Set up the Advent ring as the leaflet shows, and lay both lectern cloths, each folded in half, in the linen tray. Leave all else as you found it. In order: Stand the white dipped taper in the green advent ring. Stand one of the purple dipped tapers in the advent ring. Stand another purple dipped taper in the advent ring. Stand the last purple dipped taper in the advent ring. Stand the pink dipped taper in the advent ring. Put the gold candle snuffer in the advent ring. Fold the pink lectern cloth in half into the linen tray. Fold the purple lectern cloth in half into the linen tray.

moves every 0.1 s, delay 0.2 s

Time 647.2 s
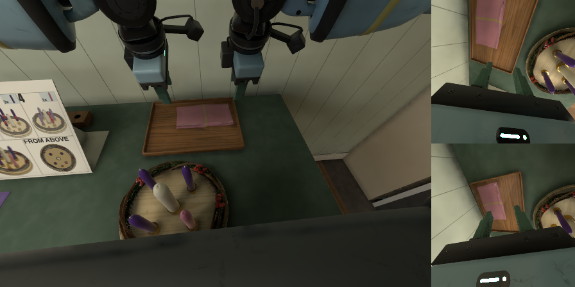C554 R515563339498596529508529405046e589508297 L471563335498595530507530405046e404507282 E494554

B497505500
B495510500
B492516499
B489522499
R498499499 B486526499
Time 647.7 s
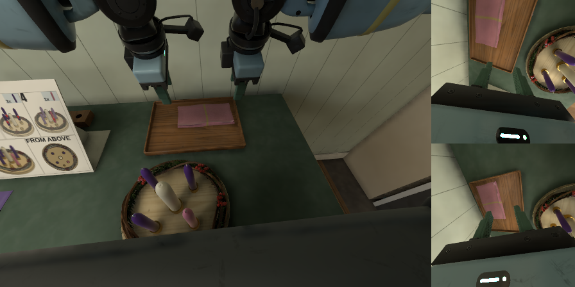C554 R515563339498596529508529405046e588508297 L471563334497595530507530405046e404507282 E494554

B484529499
B483532499
B483534499
B482535499
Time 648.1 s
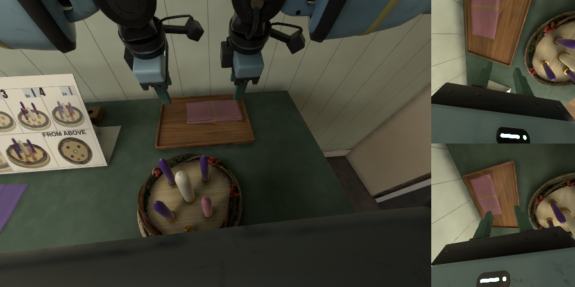C554 R515563339498596529508529405046e589508297 L471563335497595530507530405046e404507282 E494554

L499500500 B482535499
B482535499
B483533499
B484530499
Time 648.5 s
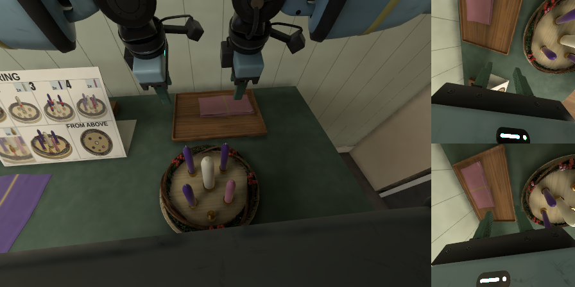C554 R515563339498596529508529405046e589508297 L471563334498595530507530405046e404507282 E494554

B486527499
B488523499
B490518499
B493513500
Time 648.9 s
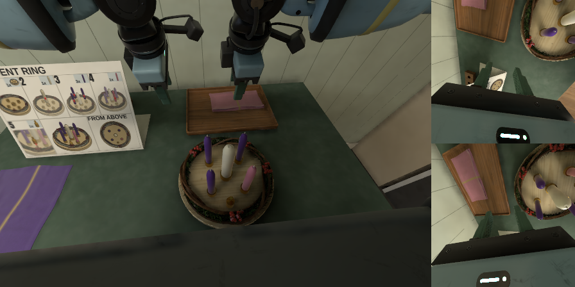C554 R515563339498596529508530405046e589508298 L471563335498595530507530405046e404507282 E494554

B496508500
hold
B500501500
B500503500
